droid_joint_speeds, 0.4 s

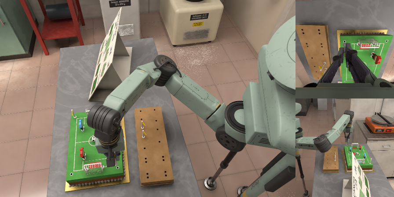R joints 31 108 -68 101 -68 107 -31, 643 180 148, 0 0 -100, 95 32 0, 4. Torso joints 617. Base. Camera 461 481 907, 12 -60 -79, -98 -20 0

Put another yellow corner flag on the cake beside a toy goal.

[0.03, 0.04, -0.07, 0.03, 0.02, -0.08, -0.04, 1.00, 0.000, 0.000, 0.000, 0.000]
